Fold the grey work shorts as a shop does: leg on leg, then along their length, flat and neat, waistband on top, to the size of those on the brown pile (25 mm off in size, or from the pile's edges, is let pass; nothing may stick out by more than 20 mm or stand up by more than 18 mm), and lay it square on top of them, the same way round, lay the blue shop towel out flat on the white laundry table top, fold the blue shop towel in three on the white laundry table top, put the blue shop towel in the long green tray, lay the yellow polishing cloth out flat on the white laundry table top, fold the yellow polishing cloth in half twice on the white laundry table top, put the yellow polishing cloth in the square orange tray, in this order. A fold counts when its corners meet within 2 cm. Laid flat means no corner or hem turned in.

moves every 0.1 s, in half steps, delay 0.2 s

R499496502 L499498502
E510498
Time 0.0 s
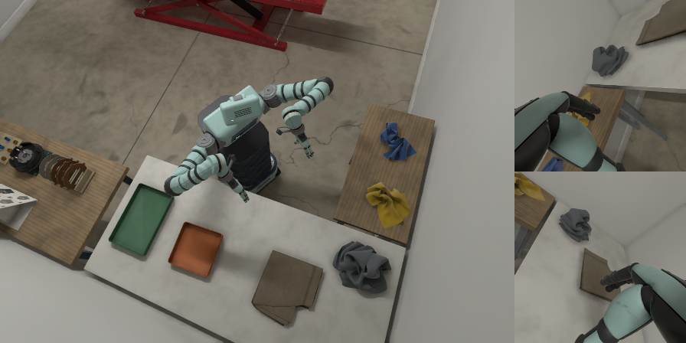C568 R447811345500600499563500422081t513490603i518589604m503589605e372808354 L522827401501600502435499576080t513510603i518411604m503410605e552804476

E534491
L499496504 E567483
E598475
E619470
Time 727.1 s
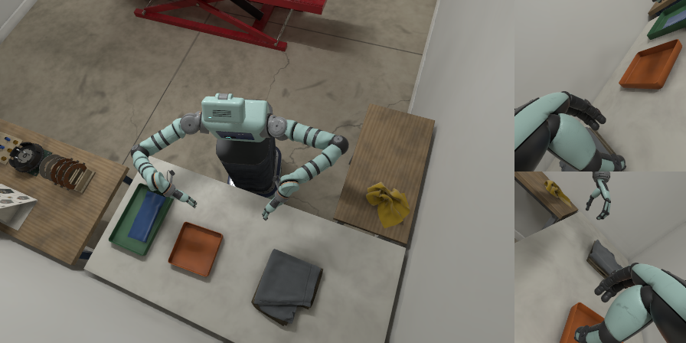C568 R386836341514599490584483448046t513510604i518568605m503569605e314827408 L485838329488598484564520575046t513490604i518432605m504431605e560803394

B497517517
B500507507
B503505507
B508510516
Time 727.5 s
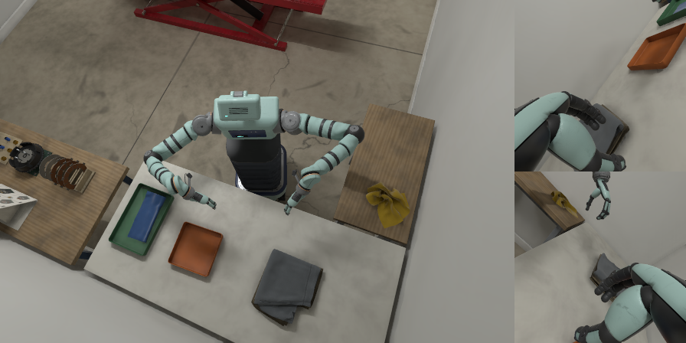C568 R406836339515598491588483455046t513510604i518568605m503569605e332828399 L506838333490598483558520579046t513490604i518432605m504431605e579803406

B513517528
B517524539
B522530549
B525535558
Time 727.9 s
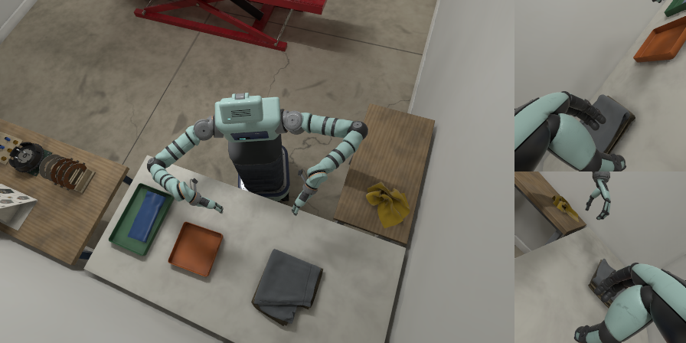C568 R418836331516598492590482461046t513510604i518568605m503569605e340828388 L518837333492598482553519583046t513490604i518432605m504431605e586803409

B528540565
B530544569
B531547573
B532548576
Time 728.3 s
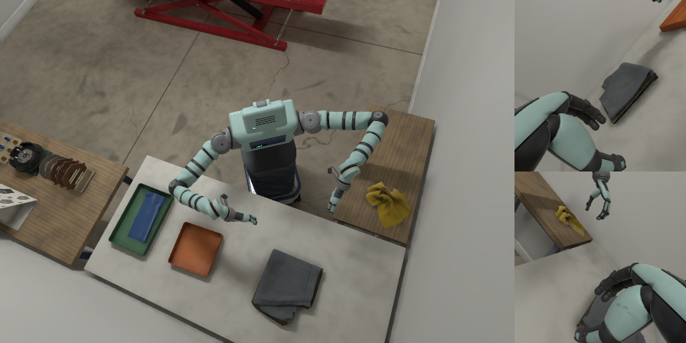C568 R460836315517598495596482478046t513510604i518568605m503569605e370828359 L558837335495598481536519591046t513490604i518432605m504431605e609803422

B532547576
B531546574
B529544570
B527541564
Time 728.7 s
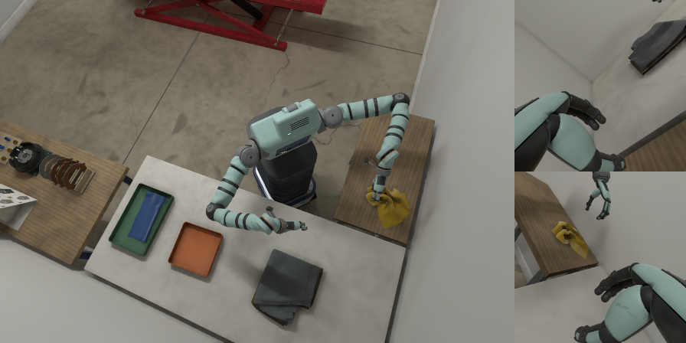C568 R516836306517598499598483501046t513510604i518568605m503569605e417827328 L607838348499598480514519597046t513490604i518432605m504431605e635803445

B525536558
B522531550
B517524539
B512518529
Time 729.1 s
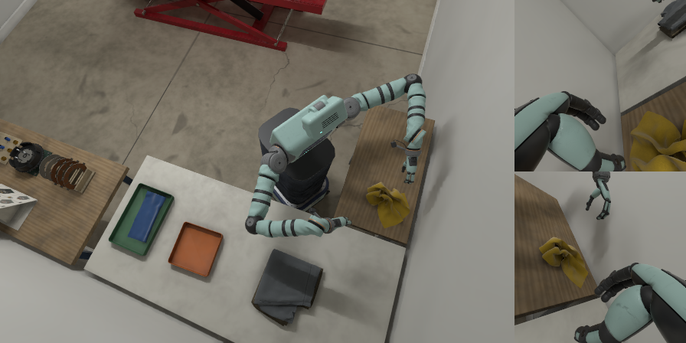C568 R562836310517599502597483520046t513510604i518568605m503569605e463827311 L643838368503598480495520598046t513490604i518432605m504431605e653803470

B508511518
hold
hold
hold
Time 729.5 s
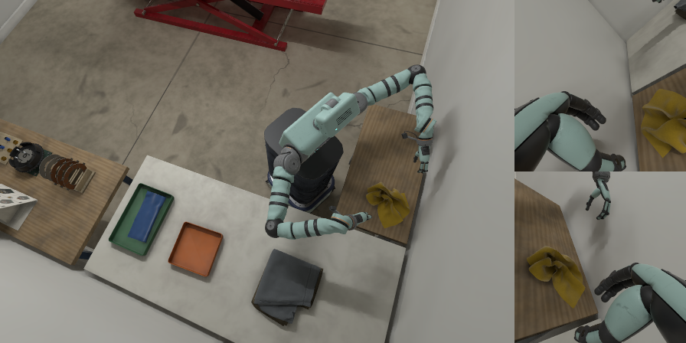C568 R580836314517599504595483527046t513510604i518568605m503569605e485827307 L657838378504598481488520597046t513490604i518432605m504431605e660803482

hold
hold
hold
hold
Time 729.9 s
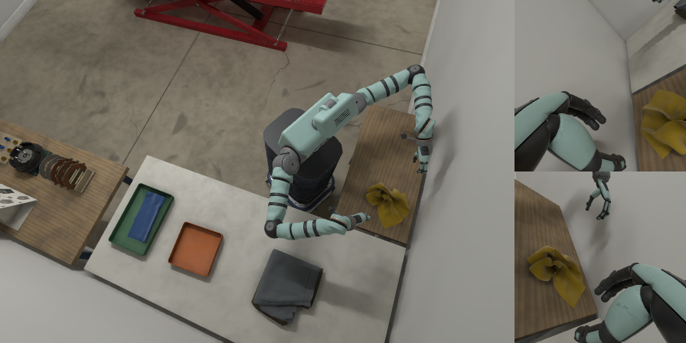C568 R579836313517598504595482527046t513510604i518568605m503569605e486827307 L655837378504598481488520597046t513490604i518432605m504431605e660803482

hold
hold
R500498503
R503496508504498498500
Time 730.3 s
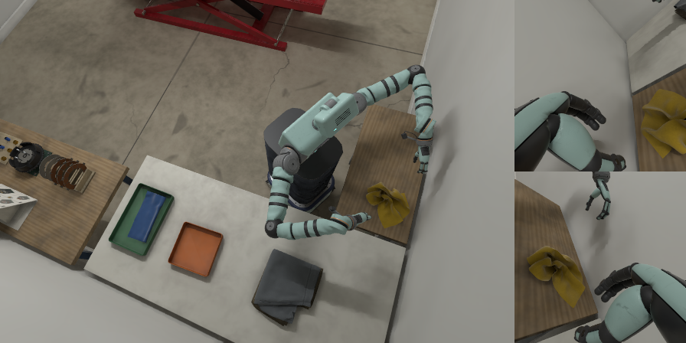C568 R580836313517598504595482527046t513510604i518568605m503569605e486827307 L656838378504598481488520597046t513490604i518432605m504431605e660803482

R511492518510494495500e507502498
R517490529515492489500e510500498
R525486538523492486500e513504498
R532478548530490484500e521506497
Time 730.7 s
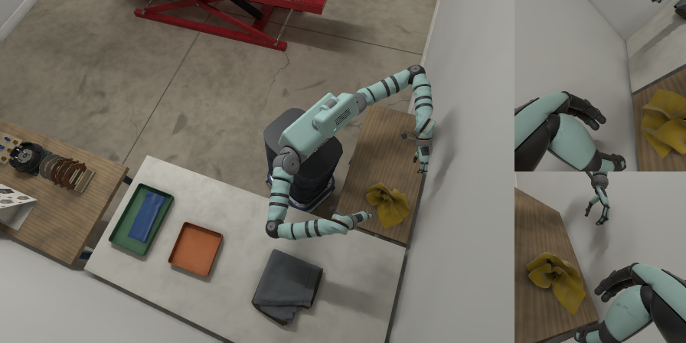C568 R582836316520598509593478529046t513510604i518568605m503569605e486828307 L656838378504598481488520597046t513490604i518432605m504431605e660803482

R537472555537490480500e524508497
R540464557544492478500e524510497
R545454554553494477500e530510497
R549446550560498478500e532508497
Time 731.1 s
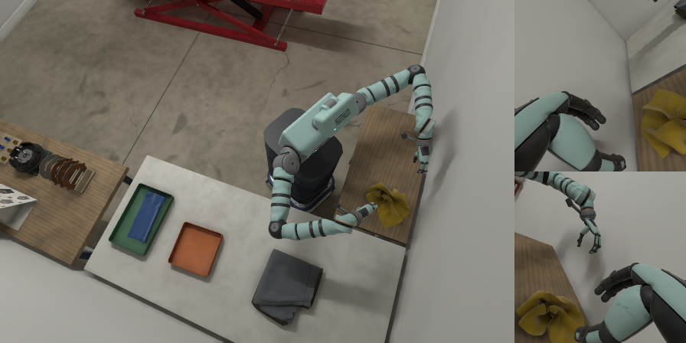C568 R590831327531589534587459527046t513510604i518569605m503569605e490828306 L656838378504598481488520597046t513490604i518432605m504431605e660803482

R553442540568506481500e534510498
R559442524573512485500e537512498
R565448505576520493500e540510501
R572462486579528502500e541510502
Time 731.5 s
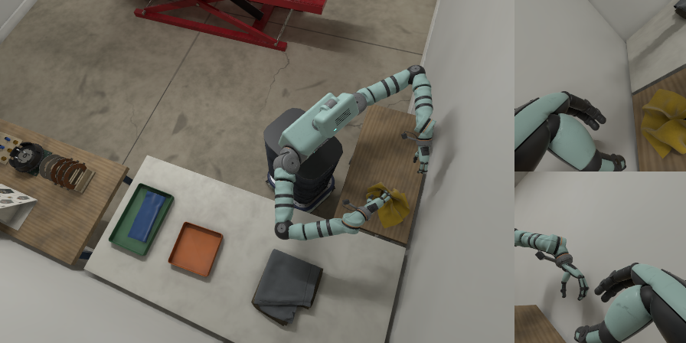C568 R602819337543558569579439502046t513510604i518569605m503569605e496829305 L656838378504598481488520597046t513490604i518432605m504431605e660803482

R576480472578534509500e543508503
R580500465570540518500
R579510469555546523500
R573522482537548531500e553478504
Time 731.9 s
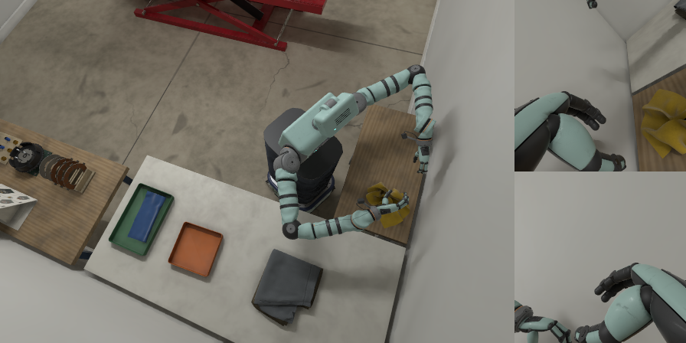C568 R619812334559515579576455452046t513510604i518569605m503569605e505830305 L656838378504598481488520597046t513490604i518432605m504431605e660803482

R561534498518546540500e554470506
R543556515503542554500e553462510
R522570523492534563500e550454513
R499580531484524569500e547452513
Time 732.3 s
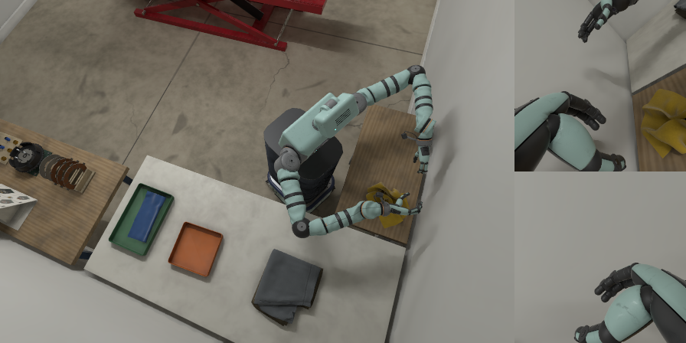C568 R635819331580516558560488421046t513510604i518569605m503569605e516825306 L656838378504598481488519597046t513490604i518432605m504431605e660803482

R478584534477516573500e545454516
R459578533473508575500e541452518
R442568531470502572500e536452519
R434558529470496570500e534460520
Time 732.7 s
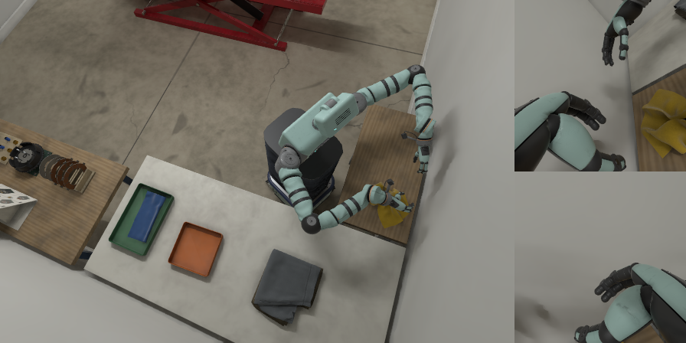C568 R633838337567562541548506412046t513510604i518569605m503569605e526816309 L656837378504598481488520597046t513490604i518432605m504431605e660803482

R430542523469492564500
R433530518473488557500e525468517
R438520512477488549500
R447510508481488542500e518480513
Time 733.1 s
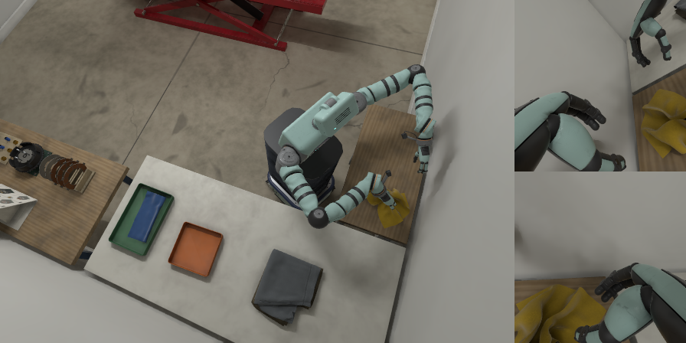C568 R618851343526593525547510412046t513510604i518569605m503569605e532806313 L656838378504598481488520597046t513490604i518432605m504431605e660802482

R458504505483488533500
R470500503489492525500
R480498501494496513500e507498504
hold
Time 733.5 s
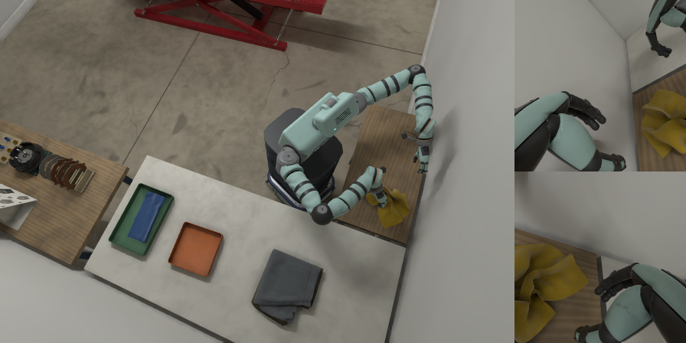C568 R607854344496599512551513415046t513510604i518569605m503569605e535801315 L656838378504598481488520597046t513490604i518432605m504431605e660803482

hold
hold
hold
R499502501501500501500t500503500i500498500m500498500 L489504485501506499500t500501500i500499500m500499500
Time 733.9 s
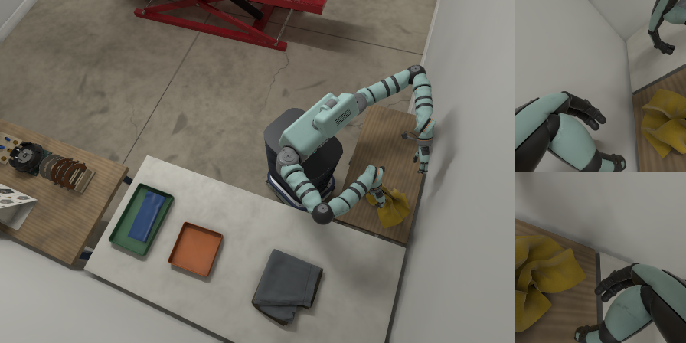C568 R606854344493599511552513415046t513510604i518569605m503569605e536801316 L656838378504598481488520597046t513490604i518432605m504431605e660803482

R500506500t500505500i500495500m500495500 L481510467503514500500
R504512498501502501500t500505500i500495500m500495500 L478516453503522500500
R506516500503502503500i500498500m500499500 L474522445504526498500
R504518501504502501500t501514498i499491499m500496499 L473526441506528500500
